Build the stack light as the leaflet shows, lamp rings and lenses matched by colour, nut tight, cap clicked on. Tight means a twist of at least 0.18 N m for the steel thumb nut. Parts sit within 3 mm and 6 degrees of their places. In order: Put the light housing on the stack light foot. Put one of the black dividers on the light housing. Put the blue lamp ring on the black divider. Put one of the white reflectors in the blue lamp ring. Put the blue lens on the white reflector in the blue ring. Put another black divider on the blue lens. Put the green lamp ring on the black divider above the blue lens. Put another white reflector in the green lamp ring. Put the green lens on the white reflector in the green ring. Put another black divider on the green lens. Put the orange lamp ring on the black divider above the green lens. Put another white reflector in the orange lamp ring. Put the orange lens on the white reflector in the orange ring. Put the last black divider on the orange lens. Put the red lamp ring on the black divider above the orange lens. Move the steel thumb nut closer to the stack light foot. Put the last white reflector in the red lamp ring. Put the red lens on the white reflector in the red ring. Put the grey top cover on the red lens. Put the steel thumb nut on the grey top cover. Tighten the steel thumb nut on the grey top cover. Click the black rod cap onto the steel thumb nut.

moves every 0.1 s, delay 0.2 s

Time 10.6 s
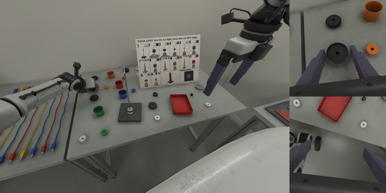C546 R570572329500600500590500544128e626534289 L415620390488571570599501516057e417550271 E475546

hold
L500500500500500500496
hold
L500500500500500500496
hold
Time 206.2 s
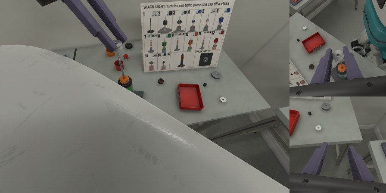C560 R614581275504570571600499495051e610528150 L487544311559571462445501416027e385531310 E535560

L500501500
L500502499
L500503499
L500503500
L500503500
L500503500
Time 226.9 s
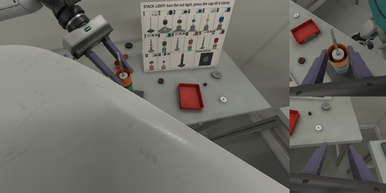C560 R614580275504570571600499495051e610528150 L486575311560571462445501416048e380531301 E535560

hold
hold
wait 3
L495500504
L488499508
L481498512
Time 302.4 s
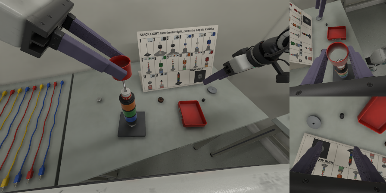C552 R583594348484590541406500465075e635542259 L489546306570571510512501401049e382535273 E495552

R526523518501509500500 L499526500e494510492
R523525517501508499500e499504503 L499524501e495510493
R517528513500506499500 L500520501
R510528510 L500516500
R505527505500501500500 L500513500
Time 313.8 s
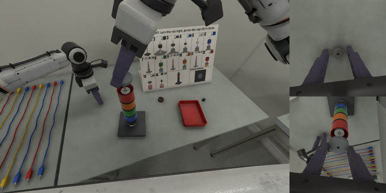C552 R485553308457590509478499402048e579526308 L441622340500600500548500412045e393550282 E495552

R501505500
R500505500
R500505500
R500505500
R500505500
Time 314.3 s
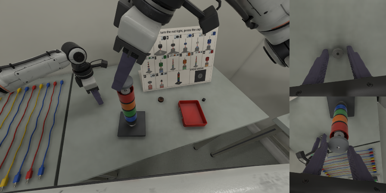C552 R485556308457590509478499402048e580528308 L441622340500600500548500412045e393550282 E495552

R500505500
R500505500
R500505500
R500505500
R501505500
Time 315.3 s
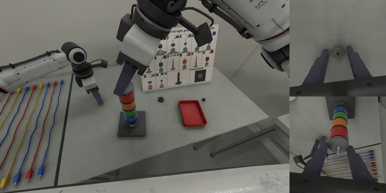C552 R485561308457590509478499402048e581531308 L441622340500600500548500412045e393550282 E495552

R500502500
R500502500
R500503500
hold
R500500500500500500500
hold
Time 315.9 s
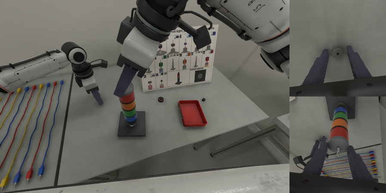C552 R485562308457590509478500402048e581531308 L441622340500600500548500412045e393550282 E495552

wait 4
R500500500500500500520
hold
hold
hold
L499500499500500500495
hold
L500500500
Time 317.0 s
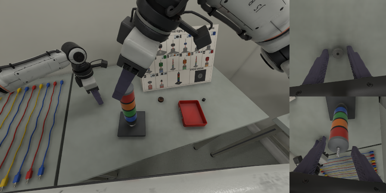C552 R485562308457590510478500402068e581531308 L440622340500600500548500412045e393550282 E495552

L501500500500500500495
hold
L500500500500500500495
hold
L500500500500500500495
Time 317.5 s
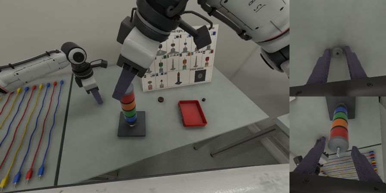C552 R485562308457590510478500402068e581531308 L441622340500600500548500412031e393550282 E495552

hold
L500500500500500500495
hold
L500500500500500500495
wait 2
R506499499 L500494500
R513497497 L500488500
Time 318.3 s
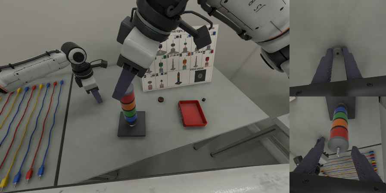C552 R485562308457590510478500402068e581531308 L441622340500600500548500412025e393550282 E495552

R520495496 L500480500500501500500
R525495495 L500475500
R529494494 L500471500500501500500
R533494494499500499500 L500468500
R534497498499503498500 L501467499499501500500
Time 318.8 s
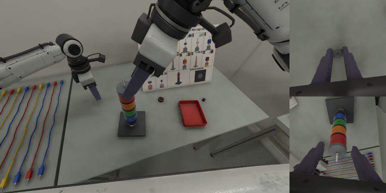C552 R495560306457590510478500402068e591532305 L440612340500600500547500412025e392546282 E495552

R535502504499506497500 L503467498499502500500
R534507510498508497500 L505467498500502500500
R532510513497510496500 L507468496500502500500e502483503
R531511514498511496500 L509469494500502501500
R531511515498511496500 L509470493500502500500
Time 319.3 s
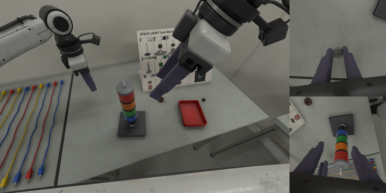C552 R512560307460591512470499405068e604533299 L442595339501600500545500411025e393540283 E495552

R532511515498511496500 L511471491499503500500e504478502
R532511515498510496495 L513472490499503500500e505475502
R532511514498510496500 L515472490500502500500e505475501
R532512514498511496500 L515473489500502500500e505475500
R531513514498511496500 L515473489500503500500e506473499
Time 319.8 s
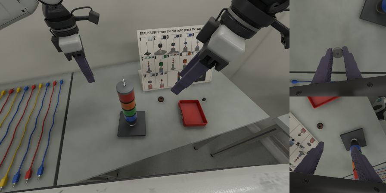C552 R532566316470594515450498414068e616536288 L448577334500600500540500409025e395525285 E495552

R530513514498511496495 L515473489499503500500e508475499
R530515514497511496500 L516472489499503500500e509474498
R529516514497511496495 L515472489500503500500e509474497
R529517514497511496500 L515472489500503500500e509473496
R527519514497511496495 L515473488500503500500e510476496
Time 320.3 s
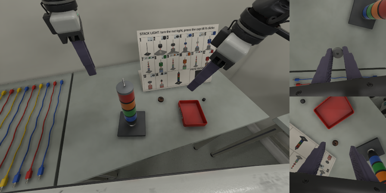C552 R548573322479597515434497425060e622538282 L456563328500600500536500407025e399514284 E495552

R526521514496511496500 L516475488500503500500e511482498
R525522513496511496495 L518477487499503500500e512481497
R524522513496511496500 L521480485499503499500e513478495
R523523513496511496495 L523485483500502499500e512483497
R522523513496511497500 L525493481500502500500e512490501
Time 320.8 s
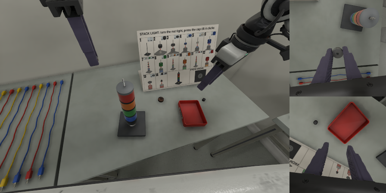C552 R563584330489599511419498441045e625540278 L465549322500600500530500405025e405501282 E495552

R522525513496511497494 L526499481500503500500e513493503
R521527512496510497500 L524503482
R518528510496509497500 L522506484500502499500
R514527508497506498500 L518506486
R510526505498503498500 L515505489499501500500
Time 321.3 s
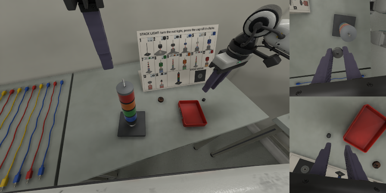C552 R577600337497600503408498460034e624545278 L480546311500600500526500403025e413495283 E495552

R507524503 L512503492
R505521502 L509503494500501500500
R503515502
R502510501 L501500499
R500505501500500500500
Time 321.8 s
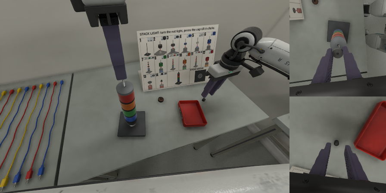C552 R581613339499600500406499465034e624548278 L486548306500600500524500403025e416495284 E495552

R500502500
hold
hold
hold
L500501500
L500503500
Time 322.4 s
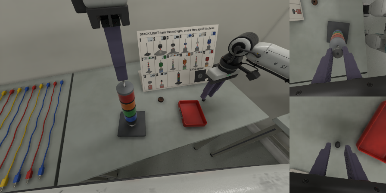C552 R582615339499600500406499465034e624549278 L487548306500600500524500403025e416495284 E495552

L500504500
L500504500
L500504500
L500503500
L500503501
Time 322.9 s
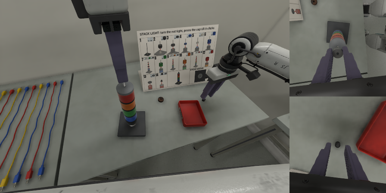C552 R582615339499600500406499465034e624549278 L487550306500600500524500403025e416496285 E495552

L500503500
L500502500
L500501500
L500501500
L500502500
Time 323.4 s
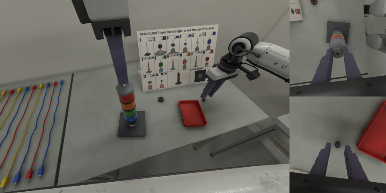C552 R582615339499600500406499465034e624549278 L487552306500600500524500403025e416496285 E495552

L500502500
hold
L500501500
L500502500
L500502500
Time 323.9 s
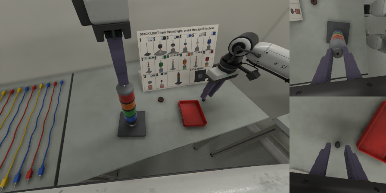C552 R582615339499600500406499465034e624549278 L487552306500600500524500403025e416497285 E495552

L500501500
L500501500
L500502500
L500502500
L500501500
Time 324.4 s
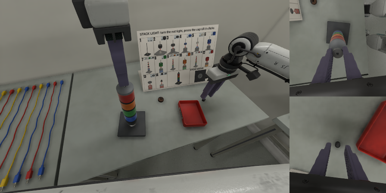C552 R582615339499600500406499465034e624549278 L487553306500600500524500403025e416497285 E495552

L500501500
L500502500
hold
L500501500
L500501500
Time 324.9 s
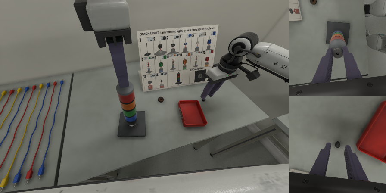C552 R582615339499600500406499465034e624549278 L487554306500600500524500403025e415497285 E495552

L500502500e500498498
L500502500
L500501499
L500501499
L500502500
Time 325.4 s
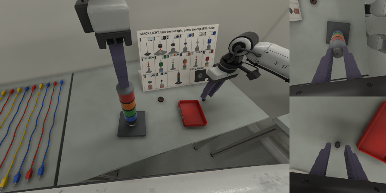C552 R582615339499600500406499465034e624549278 L487555306500600500524500403025e415497285 E495552

hold
L500502500
hold
L500502500
hold
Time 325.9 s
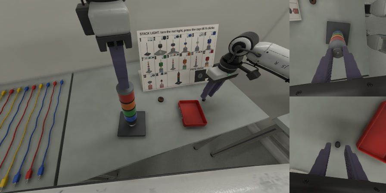C552 R582615339499600500406499465034e624549278 L487556306500600500524500403025e415497285 E495552

L500501500
L500501500
L500502500
L500502500
L500502500
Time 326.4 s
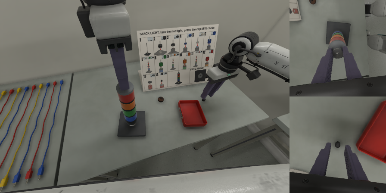C552 R582615339499600500406499465034e624549278 L487557306500600500524500403025e415498285 E495552

hold
L500500500
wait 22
L500500500500503500500
L500500500500509500500
L500500500500513500500
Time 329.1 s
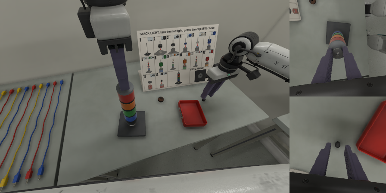C552 R582615339499600500406499465034e624549278 L487557306500600500522500402025e415498286 E495552

L500500500500515500500
L500500500500515500500
L500500500500515500500
L500500500500515500500
L500500500500515500500
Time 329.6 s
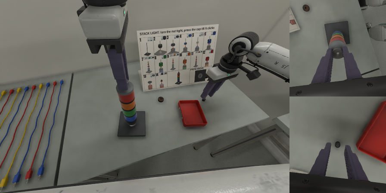C552 R582615339499600500406499465034e624549278 L487557306500600500494500400025e415501287 E495552

L500500500500515500500
L500500500500515500500
L500500500500515500500
L500500500500515500500
L500500500500515500500
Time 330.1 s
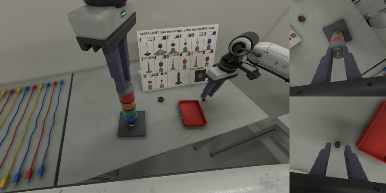C552 R582615339499600500406499465034e624549278 L487557306500600500466500406025e415503289 E495552

L500500500500515500500
L500500500500514500500
L500500500500514500500
L500500500500515500500
L500500500500515500500
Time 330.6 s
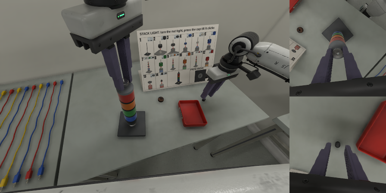C552 R582615339499600500406499465034e624549278 L487557306500600500441500419025e416506290 E495552

L500500500500512500500
L500500500500506500500
hold
hold
L500500500500507500500
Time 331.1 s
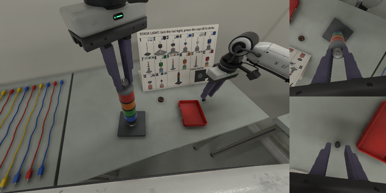C552 R582615339499600500406499465034e624549278 L487557306500600500428500431025e416507291 E495552

L500500500500523500500
L500500500500534500500
L500500500500537500500
L500500500500537500500
L500500500500537500500
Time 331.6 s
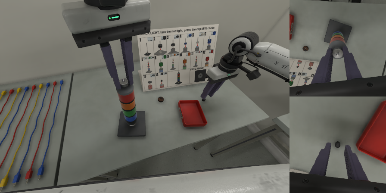C552 R582615339499600500406499465034e624549278 L487557306500600500405500469025e417511292 E495552

L500500500500538499500
L500500500500538500500
L500500500500538500500
L500500500500538500500
L500500500500537500500
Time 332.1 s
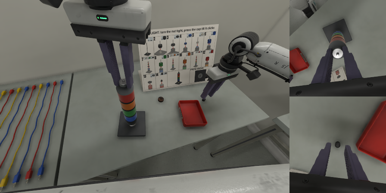C552 R582615339499600500406499465034e624549278 L487557306500600500406500533025e418515294 E495552

L500500500500537500500
L500500500500530500500
L500500500500515500500
L500500500500504500500
hold
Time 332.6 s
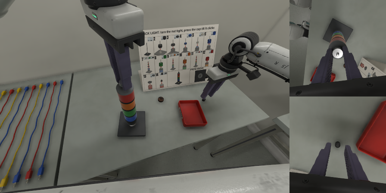C552 R582615339499600500406499465034e624549278 L487557306500600500444500583025e420520296 E495552

hold
L500500500500500500514
hold
hold
hold
hold
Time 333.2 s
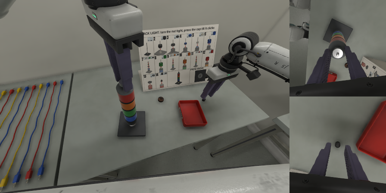C552 R582615339499600500406499465034e624549278 L487557306500600500444500583039e420520296 E495552

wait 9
L500500500500494500500
L500500500500482500500
L500500500500473500500
L500500500500470500500
L500500500500470500500
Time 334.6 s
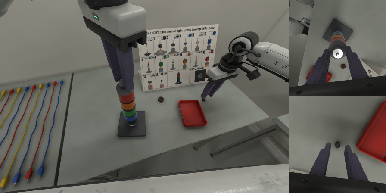C552 R582615339499600500406499465034e624549278 L487557306500600500426500567039e419519296 E495552

L500500500500470500500
L500500500500470500500
L499500500500470500500
L499500500500470500500
L500500500500470500500
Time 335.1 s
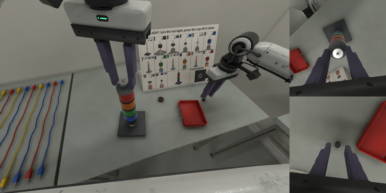C552 R582615339499600500406499465034e624549278 L487557306500600500401500515039e418517295 E495552

L501500500500470500500
L501500500500470500500
L500500500500470500500
L500500500500470500500
L500500500500471500500
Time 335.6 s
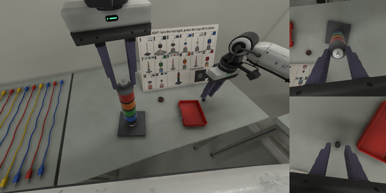C552 R582615339499600500406499465034e624549278 L487557306500600500409500458039e418515294 E495552

L500500500500471500500
L500500500500470500500
L500499499500470500500
L499500499499470500500
L499500500500470500500
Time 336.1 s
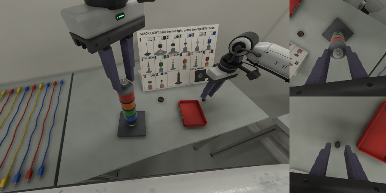C552 R582615339499600500406499465034e624549278 L487557306500600500446500416039e417512293 E495552

L500500501500470500500
L501500500500470500500
L500500500500470500500
L500500500500470500500
L500500500500470500500
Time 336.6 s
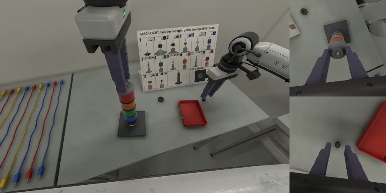C552 R582615339499600500406499465034e624549278 L487557306500600500502500400039e416509291 E495552

L500500500500470500500
L500500500500470500500
L500500500500476500500
L500500500500488500500
hold
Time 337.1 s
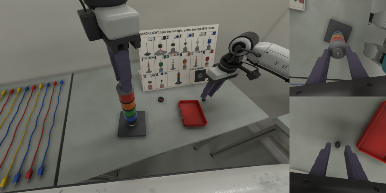C552 R582615339499600500406499465034e624549278 L487557306500600500551500414039e416507290 E495552

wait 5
L500500500500500500496
hold
hold
hold
hold
L500500500500500500496
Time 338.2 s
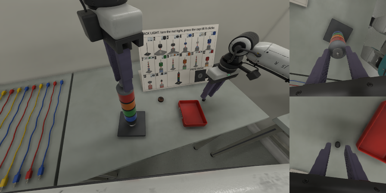C552 R582615339499600500406499465034e624549278 L487557306500600500556500417034e416506290 E495552

hold
L500500500500500500496
hold
L500500500500500500496
hold
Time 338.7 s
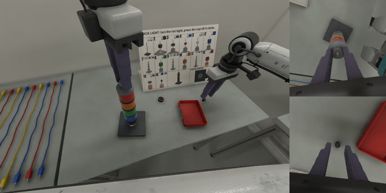C552 R582615339499600500406499465034e624549278 L487557306500600500556500417027e416506290 E495552

L500500500500500500496
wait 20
L500500500500508500500
L500500500500523500500
L500500500500535500500
L500500500500539500500
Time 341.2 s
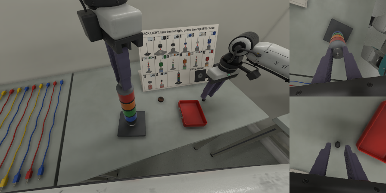C552 R582615339499600500406499465034e624549278 L487557306500600500547500412025e416508291 E495552

L500500500500539500500
L500500500500538500500
L500500500500538500500
L500500500500539500500
L500500500500539500500
